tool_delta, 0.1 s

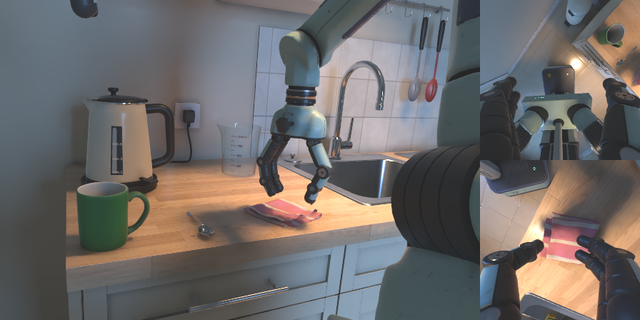R 124 227 739, 1 100 0, -81 0 58, 59, tips 0 -41 177, 15 40 178, -15 40 178. L -192 -66 308, 0 100 0, 35 0 94, 152, tips 0 92 177, 15 -91 178, -15 -91 178. Camera 290, 1 23 97, 100 -6 0

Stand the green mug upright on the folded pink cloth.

R503501491500500500501t500499501i500501500m500501500 L500500500
